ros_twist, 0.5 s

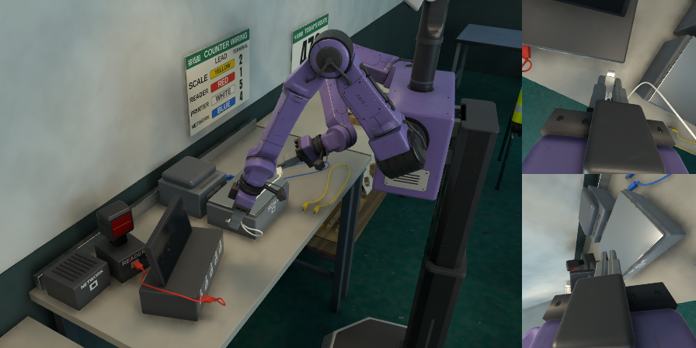R 427 5 187, 84 14 -52, -41 -45 -79, 3. L 476 290 144, 34 4 -94, 14 -99 0, 16. Base. Camera 57 1349 992, 26 -81 -52, -95 -32 1

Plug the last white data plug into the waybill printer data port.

right_twist: {linear: {x: 0.000, y: 0.000, z: 0.000}, angular: {x: 0.00, y: 0.00, z: 0.00}}
right_gripper: {position: 0.000}
left_twist: {linear: {x: 0.013, y: 0.017, z: -0.126}, angular: {x: 0.01, y: -0.02, z: 0.00}}
left_gripper: {position: 0.000}
cmd_vel: {linear: {x: 0.000, y: 0.000}, angular: {z: 0.000}}
